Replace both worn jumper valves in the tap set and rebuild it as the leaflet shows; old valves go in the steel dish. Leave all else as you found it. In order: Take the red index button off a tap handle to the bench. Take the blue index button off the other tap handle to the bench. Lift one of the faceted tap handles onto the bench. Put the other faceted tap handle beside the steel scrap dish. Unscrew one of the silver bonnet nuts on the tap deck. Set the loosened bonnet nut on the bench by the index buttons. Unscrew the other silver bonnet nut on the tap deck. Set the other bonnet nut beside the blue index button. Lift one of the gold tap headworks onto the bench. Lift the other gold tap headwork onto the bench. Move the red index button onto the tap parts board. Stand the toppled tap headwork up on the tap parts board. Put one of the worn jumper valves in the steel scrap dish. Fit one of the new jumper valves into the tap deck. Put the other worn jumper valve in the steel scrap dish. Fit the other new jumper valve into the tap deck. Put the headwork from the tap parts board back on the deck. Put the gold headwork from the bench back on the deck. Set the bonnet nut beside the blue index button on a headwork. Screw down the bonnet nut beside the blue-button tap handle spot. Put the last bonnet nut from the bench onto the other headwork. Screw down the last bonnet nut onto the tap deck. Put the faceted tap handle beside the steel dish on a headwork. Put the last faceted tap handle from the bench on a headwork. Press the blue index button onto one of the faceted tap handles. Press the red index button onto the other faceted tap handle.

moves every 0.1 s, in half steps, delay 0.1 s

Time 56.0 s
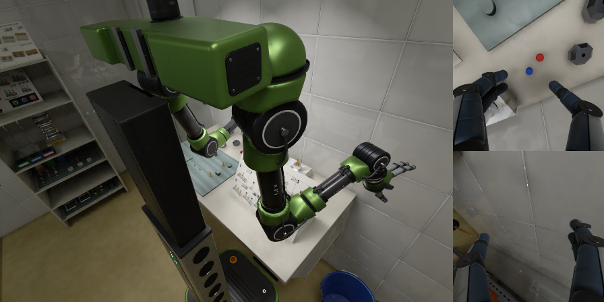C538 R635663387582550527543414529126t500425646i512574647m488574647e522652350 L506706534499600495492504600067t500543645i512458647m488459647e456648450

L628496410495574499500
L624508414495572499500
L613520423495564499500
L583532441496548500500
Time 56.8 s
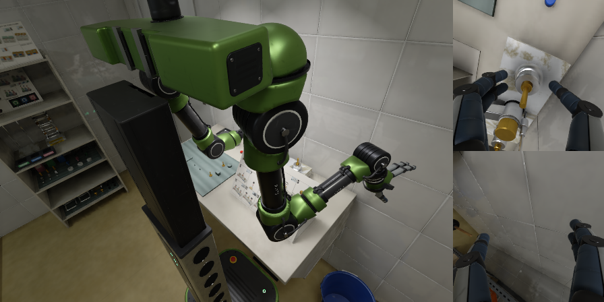C538 R635663387582550527543414529126t500425646i512574647m488574647e522652350 L537710513495600493551509586067t500543645i512458647m488459647e464647448

hold
hold
hold
Lt500495500i500505500m500505500
hold
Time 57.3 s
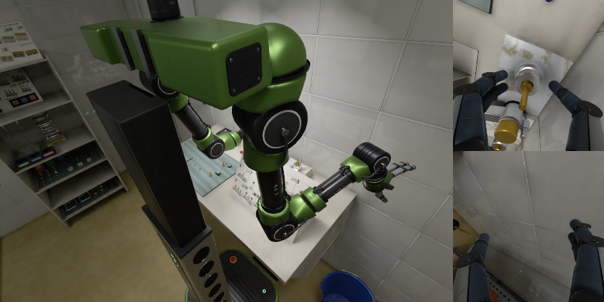C538 R635663387582550527543414529126t500425646i512574647m488574647e522652350 L538711513495600493552509585067t500543645i512458647m488459647e464647448

Lt500495500m500505500
Lt500495500i500505500m500505500
Lt500495500i500505500m500505500
Lt500495500i500505500m500505500
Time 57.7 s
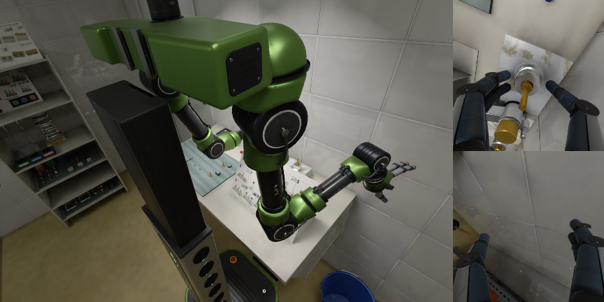C538 R635663387582550527543414529126t500425646i512574647m488574647e522652350 L538711513495600493552509585055t500536645i512464647m488464647e464647448

Lt500495500i500505500m500505500
Lt500495500i500505500m500505500
Lt500495500i500506500m500505500
Lt500495500i500506500m500505500
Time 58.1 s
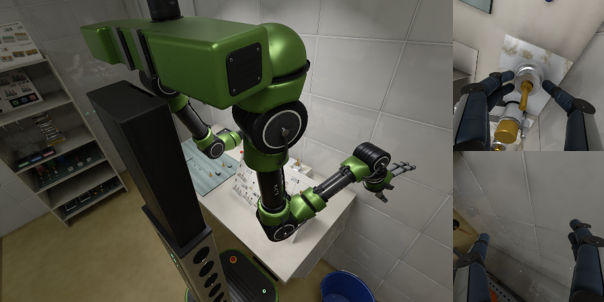C538 R635663387582550527543414529126t500425646i512574647m488574647e522652350 L538711513495600493552509585044t500531645i512470647m488470647e464647448

Lt500495500i500506500m500505500
Lt500495500i500506500m500505500
Lt500500501i500501500m500505500
Lt500497499i500504499m500503499
Lt500490497i500508497m500507498
Lt500485494i500512496m500510496
